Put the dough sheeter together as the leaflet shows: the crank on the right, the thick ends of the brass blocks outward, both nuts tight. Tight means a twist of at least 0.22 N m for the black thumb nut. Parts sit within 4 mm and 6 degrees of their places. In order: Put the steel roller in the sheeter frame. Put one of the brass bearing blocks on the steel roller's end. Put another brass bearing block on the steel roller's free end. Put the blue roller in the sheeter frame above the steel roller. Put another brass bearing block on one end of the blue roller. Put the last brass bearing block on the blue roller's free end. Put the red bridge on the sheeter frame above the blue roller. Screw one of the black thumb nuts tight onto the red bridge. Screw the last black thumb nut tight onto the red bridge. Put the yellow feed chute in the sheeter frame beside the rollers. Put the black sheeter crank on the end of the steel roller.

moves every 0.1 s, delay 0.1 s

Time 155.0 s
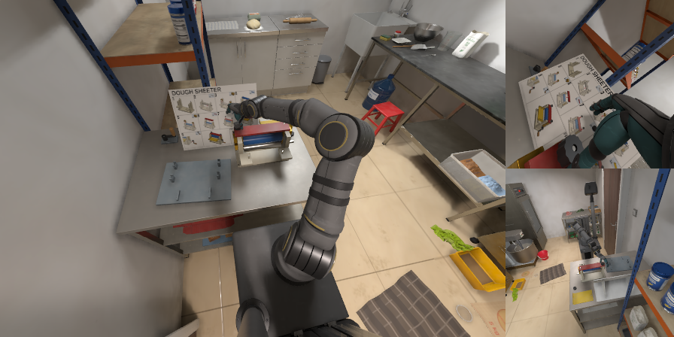C555 R476620404482596524442470576081t506487601i518588604m503590605e544559314 E489555

R479500516t506501501
R491500525t506506503
R504500527t503511505
R518500522t498513506
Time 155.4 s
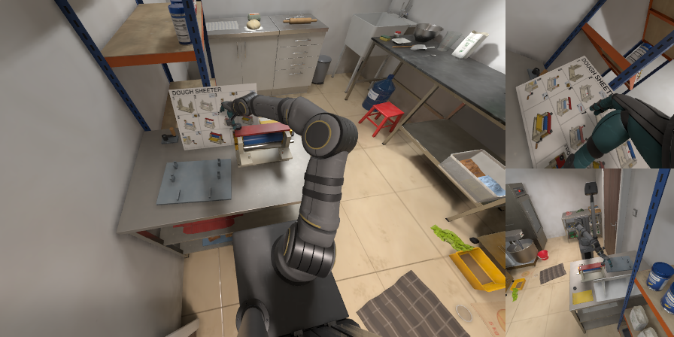C555 R470620409482596523442471577081t519479599i518588604m503590605e539561317 E489555

R527501513t494511504e522511505
R530502499t488507503
R526502486t486498500
R512500476t487490497
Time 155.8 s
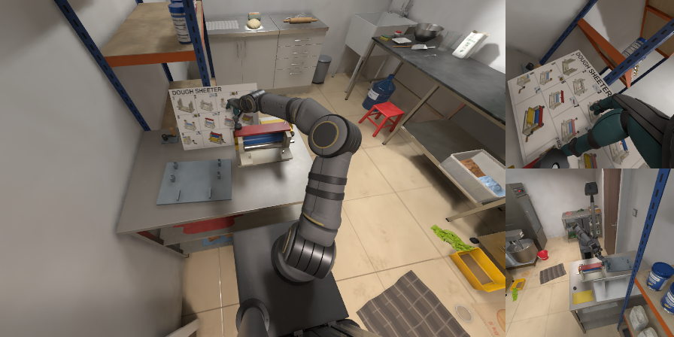C555 R477620412482596524443471577072t519504607i518588604m503590605e543564319 E489555

R498499473t491485495
R484500479t497485495
R476500489t504488497
R474500504t506494499
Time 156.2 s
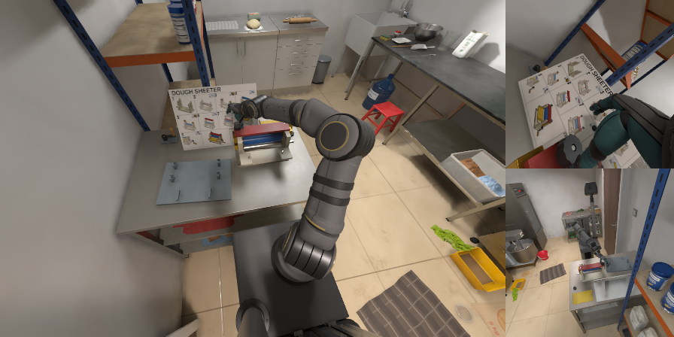C555 R476620404482596524442470576081t502488601i518588604m503590605e544559314 E489555

R478500516t508500501
R488499525t509506504
R498500528t509513507
R510500525t505520510
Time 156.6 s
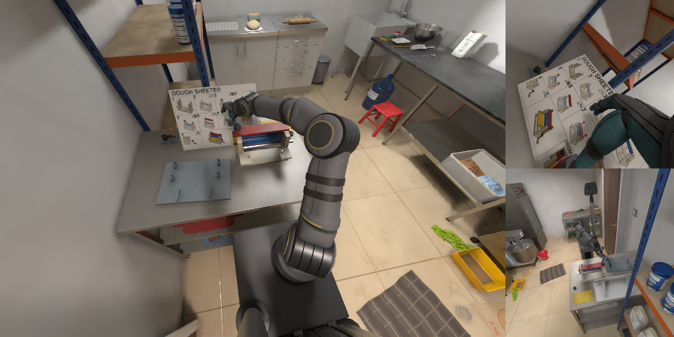C555 R471620409483596522442472577081t512471594i518588604m503590605e539561318 E489555

R518502518t501526512
R524507502t499526510
R524507491t496528510
R518509491t492525507
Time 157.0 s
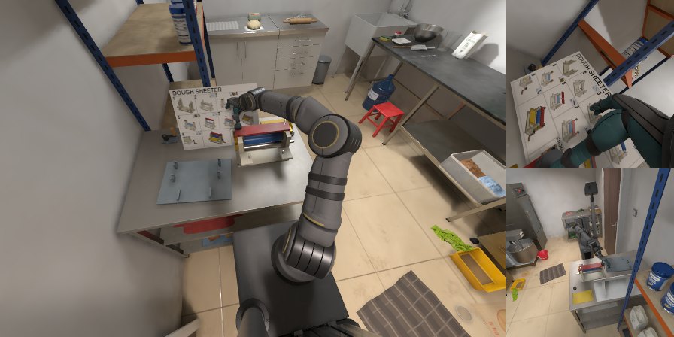C555 R477618411483596522443472577081t525485601i518589604m503590605e543564320 E489555

Rt488517504
Rt484510502
Rt482506501
Rt480504500
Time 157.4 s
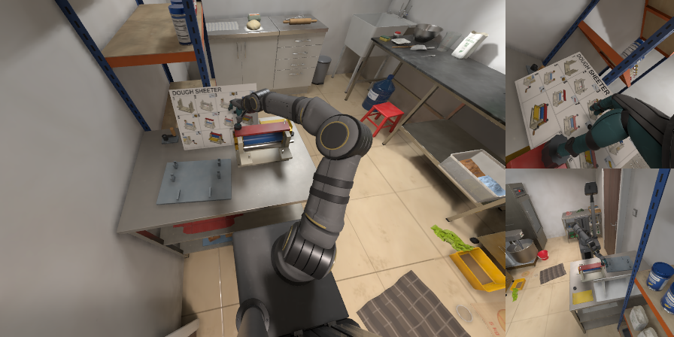C555 R479618409483596521443472577077t526499606i518589604m503590605e546561317 E489555

R504511505502498500500t483503500i500496501m500497500
R505512505502495499500t486505499i500491501m500491500
R505512504502492498500t487508499i500489500m500488500
R505512502501487497500t487508499i500492499m500489500
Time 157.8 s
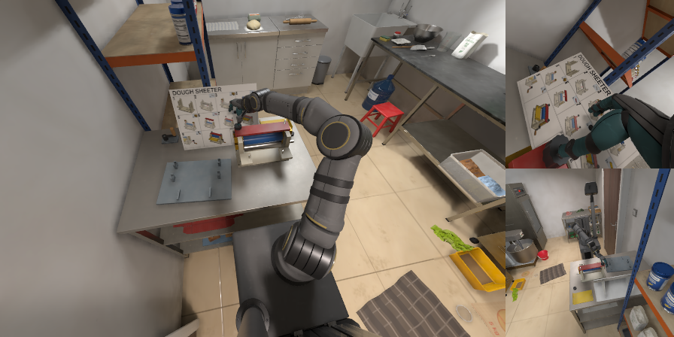C555 R479618408483596520441473576070t525499605i517581606m504584605e547562318 E489555

R505512501501483496500t487504500i500492499m500489500
R505512499500480495500t488505500i500495500m500495500
R505511499500479495500i500499500m500499500
R505511498499478495500t489507500i500496500m500499499
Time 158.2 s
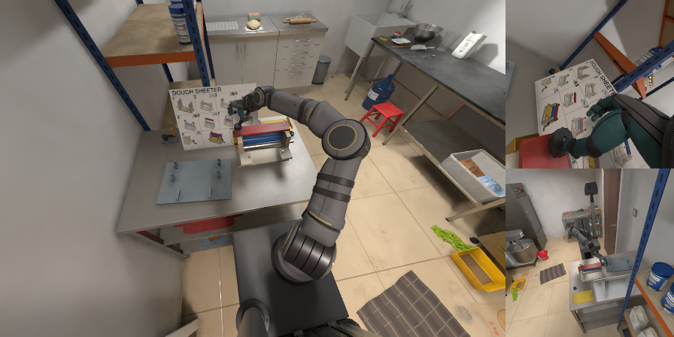C555 R480619406485598515426478564051t524508604i517572605m504573605e552568321 E489555

R505511498499478495500t488498501i500499500m500498500
R504511497499478495500t488495501
R503510497499479494500t488491501
R503510497498479494500t486488501
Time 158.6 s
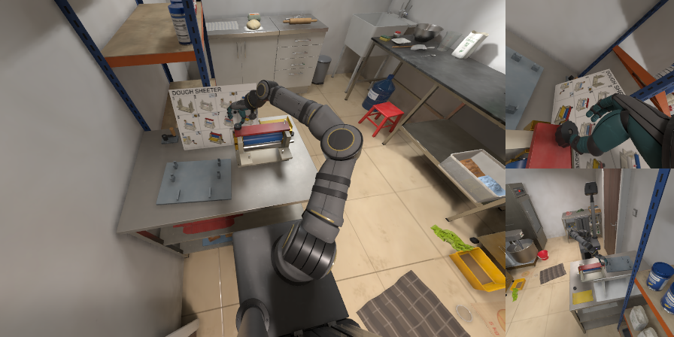C555 R480620404488599510411485543041t519517603i517571605m504571605e554576325 E489555

R504511497498479494500t486485500
R504511496497479495500t486483500
R505511496498479494500t487480500
R505512497497479494500t489478499
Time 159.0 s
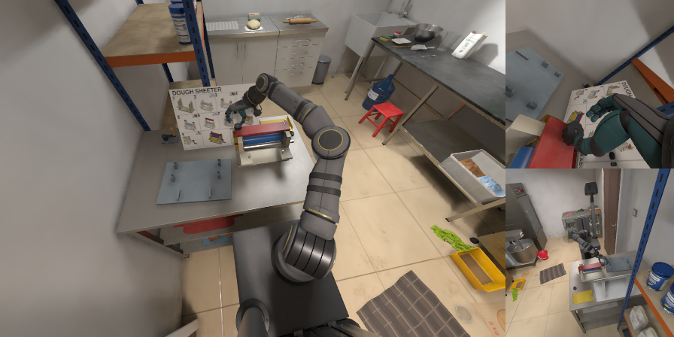C555 R480621401493600504402492521041t511517604i517571605m504571605e550581329 E489555

R502506495498480495500t501493500
R500501494498484496500t508504500
R500501495499488497500t508508501
R501500498499493498500t505506500
